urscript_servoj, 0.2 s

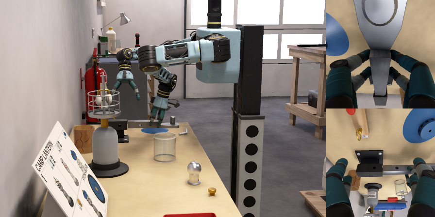R joints 59 63 -66 104 -84 75 33, 462 -211 177, -1 42 -91, -100 -4 0, 112, tips 19 -66 131, 19 66 131, -19 66 131, -19 -66 131. L joints 85 -2 -116 108 -120 74 -148, 319 -68 80, 28 -1 -96, -3 100 -3, 25, tips 19 20 131, 19 -21 131, -19 -21 131, -19 20 131. Torso joints 724. Base. Camera 369 1998 614, -4 -97 -22, -100 4 0
servoj([1.0357, 1.0938, -1.1479, 1.8071, -1.4579, 1.3143, 0.5785]) # right
rq_move(0) # right
set_thumb([0.019, -0.066, 0.131]) # right
set_index([0.019, 0.066, 0.131]) # right
set_middle([-0.019, 0.066, 0.131]) # right
set_ring([-0.019, -0.066, 0.131]) # right
servoj([1.4814, -0.0297, -2.0264, 1.8903, -2.0954, 1.2905, -2.5915]) # left
rq_move(198) # left
set_thumb([0.019, 0.020, 0.131]) # left
set_index([0.019, -0.021, 0.131]) # left
set_middle([-0.019, -0.021, 0.131]) # left
set_ring([-0.019, 0.020, 0.131]) # left
set_torso([0.724])
set_base([0.000, 0.000, 0.0000])

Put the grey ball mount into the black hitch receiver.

servoj([1.0347, 1.0956, -1.1481, 1.8101, -1.4587, 1.3126, 0.5796]) # right
servoj([1.4907, -0.0272, -2.0180, 1.8985, -2.0907, 1.2982, -2.5916]) # left
rq_move(233) # left
set_thumb([0.019, -0.009, 0.116]) # left
set_index([0.019, 0.019, 0.107]) # left
set_middle([-0.019, 0.019, 0.107]) # left
set_ring([-0.019, -0.019, 0.107]) # left
set_base([0.000, 0.000, 0.0001])
